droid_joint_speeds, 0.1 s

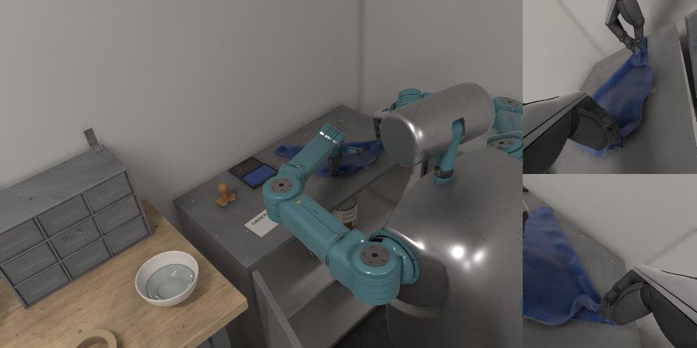R joints 83 65 -57 123 48 -90 68, 571 -329 853, 7 -3 -100, 94 -34 7, 0, tips 14 37 125, 21 50 125, 3 50 125. L joints 106 0 -90 76 66 -60 39, 597 -132 817, 0 0 -100, -74 67 0, 0, tips 15 -38 125, 22 -52 126, 5 -50 124. Torso joints 127. Camera -230 709 1735, 66 -44 -61, -63 -77 -12

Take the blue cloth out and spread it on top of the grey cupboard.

[0.00, 0.00, 0.00, 0.00, 0.00, 0.00, 0.00, 1.00, 0.000, 0.000, 0.000, 0.000, 0.000, 0.000, 0.000, 0.000, 0.000, 0.00, 0.00, 0.00, 0.00, 0.00, 0.00, 0.00, 1.00, 0.000, 0.000, 0.000, 0.000, 0.000, 0.000, 0.000, 0.000, 0.000, 0.000]
